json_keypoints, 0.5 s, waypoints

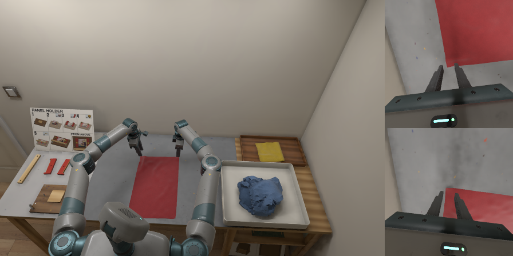R 807 -106 70, 6 11 -99, -100 -2 -6, 36. L 798 143 68, 6 -10 -99, -100 -2 -6, 36. Base. Camera -251 -236 1349, 71 3 -70, 5 -100 2
{"right": {"points": [800.0, -118.6, 189.0, 834.9, -105.2, 71.6, 779.0, -106.4, 68.2]}, "left": {"points": [791.2, 155.3, 187.6, 770.4, 142.1, 66.8, 826.2, 143.4, 70.0]}, "base": [0.0, 0.0, 0.000]}

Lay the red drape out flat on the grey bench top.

{"right": {"points": [799.1, -104.3, 133.0, 827.1, -100.3, 13.1, 771.2, -102.2, 13.0]}, "left": {"points": [787.6, 145.9, 133.5, 759.4, 142.0, 13.7, 815.3, 143.8, 13.5]}}
